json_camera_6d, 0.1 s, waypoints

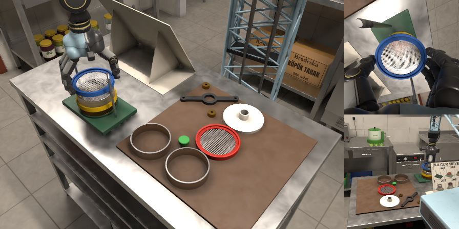R -257 -116 961, -1 72 69, -93 25 -27, 129, tips 0 -78 176, 30 68 178, 0 74 178, -30 68 178. Base. Camera 718, -1 -72 -69
{"arm": {"position": [-0.257, -0.116, 0.961], "rotation": [0.369, 0.647, -0.667, -0.929, 0.253, -0.269], "gripper": 0.129, "thumb": [0.000, -0.078, 0.176], "index": [0.030, 0.068, 0.178], "middle": [0.000, 0.074, 0.178], "ring": [-0.030, 0.068, 0.178]}, "base": [0.000, 0.000, 0.000]}

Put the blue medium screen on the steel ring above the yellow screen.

{"arm": {"position": [-0.257, -0.112, 0.966], "rotation": [0.368, 0.646, -0.668, -0.930, 0.250, -0.270], "gripper": 0.115, "thumb": [0.000, -0.061, 0.178], "index": [0.030, 0.057, 0.179], "middle": [0.000, 0.065, 0.179], "ring": [-0.030, 0.058, 0.179]}, "base": [0.000, 0.000, 0.000]}
